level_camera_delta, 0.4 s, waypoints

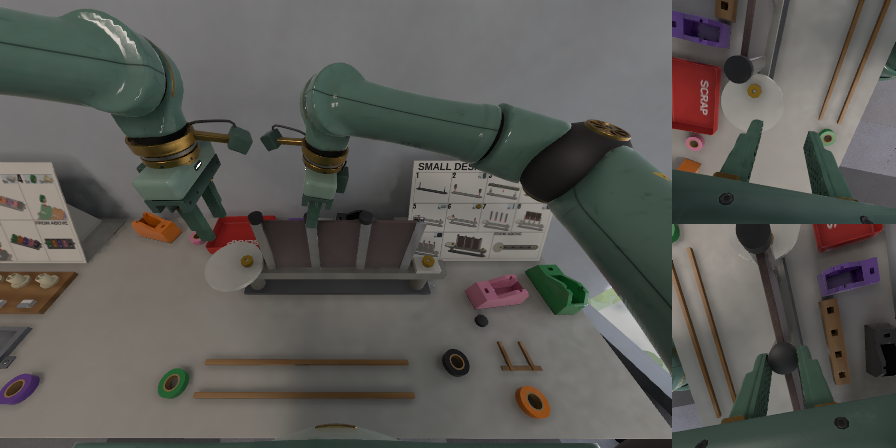R -46 310 312, -21 98 1, 0 -1 100, 27. L -204 268 254, 0 100 -1, 0 -1 -100, 42. Base. Head 0 47. Camera 594, 0 73 68, 100 0 0

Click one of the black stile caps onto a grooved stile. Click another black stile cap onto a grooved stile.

R500504500500500500473 L500500500500500500500 B500500500
